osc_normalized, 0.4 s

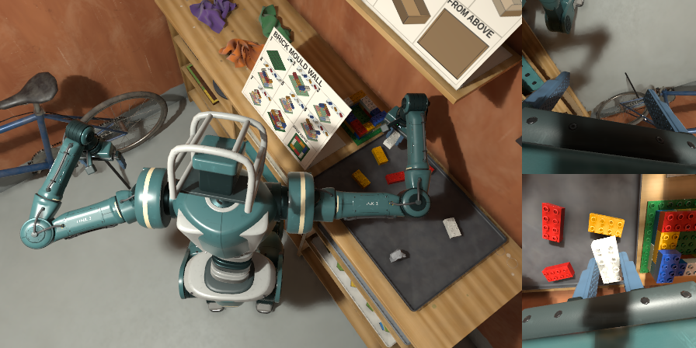R 343 -551 104, 0 0 -100, 71 70 1, 31. L 200 423 117, 0 0 -100, 0 100 0, 110. Base. Camera -377 -117 1320, 42 2 -91, 4 -100 0

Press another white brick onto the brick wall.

[0.355, 0.376, 0.026, 0.000, 0.008, -0.229, 0.59, 0.000, 0.000, 0.000, 0.000, 0.000, 0.000, -1.00, 0.000, 0.000, 0.000]
